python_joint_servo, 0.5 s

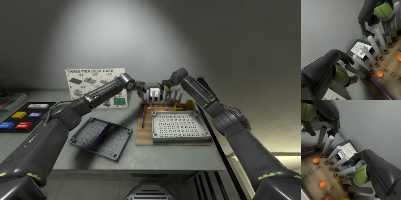R joints 66 18 -51 66 47 -70 13, 663 -101 137, 0 -1 -100, 92 38 0, 35, tips 15 22 124, 23 72 125, 6 72 125, -10 40 66, -21 39 59. L joints 72 22 -71 72 51 -55 28, 661 58 136, 13 -6 -99, -91 39 -14, 35, tips 15 -22 125, 24 -72 126, 6 -72 125, -10 -40 66, -21 -39 60. Torso joints 381. Base. Head 0 43. Camera 108 0 595, 73 0 -68, 0 -100 0
right.servo_j([1.153, 0.316, -0.898, 1.148, 0.824, -1.214, 0.220])
right.gripper.move(0.035)
right.move_thumb(0.015, 0.022, 0.124)
right.move_index(0.023, 0.072, 0.125)
right.move_middle(0.006, 0.072, 0.125)
right.move_ring(-0.010, 0.040, 0.066)
right.move_little(-0.021, 0.039, 0.059)
left.servo_j([1.259, 0.387, -1.239, 1.258, 0.891, -0.955, 0.489])
left.gripper.move(0.035)
left.move_thumb(0.015, -0.022, 0.125)
left.move_index(0.024, -0.072, 0.126)
left.move_middle(0.006, -0.072, 0.125)
left.move_ring(-0.010, -0.040, 0.066)
left.move_little(-0.021, -0.039, 0.060)
torso.move(0.381)
base.move(0.000, 0.000, 0.000)
head.move(0.000, 0.749)

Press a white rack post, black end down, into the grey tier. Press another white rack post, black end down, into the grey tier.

right.gripper.move(0.008)
right.move_thumb(0.015, 0.036, 0.124)
right.move_index(0.023, 0.057, 0.126)
right.move_middle(0.006, 0.058, 0.125)
right.move_ring(-0.010, 0.040, 0.065)
left.gripper.move(0.009)
left.move_thumb(0.015, -0.036, 0.125)
left.move_index(0.024, -0.059, 0.126)
left.move_middle(0.006, -0.057, 0.126)
head.move(0.002, 0.749)
